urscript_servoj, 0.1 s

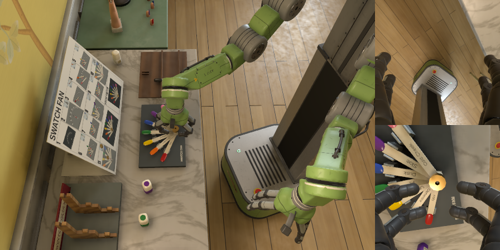R joints -20 15 24 59 138 119 8, 541 -33 863, 2 -1 -100, -88 48 -3, 47, tips 18 -30 132, 18 32 134, -18 24 131, -18 -24 131. L joints 38 -36 82 72 64 -144 150, 386 397 1014, 16 -2 -99, 61 -79 12, 126, tips 18 74 147, 18 -74 147, -18 -74 147, -18 74 147. Torso joints 794. Base. Camera 704 535 1898, -18 -48 -86, -95 32 2
servoj([-0.3526, 0.2556, 0.4213, 1.0310, 2.4162, 2.0826, 0.1421]) # right
rq_move(160) # right
set_thumb([0.018, -0.030, 0.132]) # right
set_index([0.018, 0.032, 0.134]) # right
set_middle([-0.018, 0.024, 0.131]) # right
set_ring([-0.018, -0.024, 0.131]) # right
servoj([0.6591, -0.6340, 1.4311, 1.2587, 1.1152, -2.5089, 2.6187]) # left
rq_move(0) # left
set_thumb([0.018, 0.074, 0.147]) # left
set_index([0.018, -0.074, 0.147]) # left
set_middle([-0.018, -0.074, 0.147]) # left
set_ring([-0.018, 0.074, 0.147]) # left
set_torso([0.794])
set_base([0.000, 0.000, 0.0000])

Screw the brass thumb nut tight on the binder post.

servoj([-0.3547, 0.2139, 0.4439, 1.0958, 2.3784, 2.1094, 0.2880]) # right
rq_move(156) # right
set_thumb([0.018, -0.032, 0.131]) # right
set_index([0.018, 0.033, 0.132]) # right
set_middle([-0.018, 0.031, 0.130]) # right
set_ring([-0.018, -0.031, 0.131]) # right
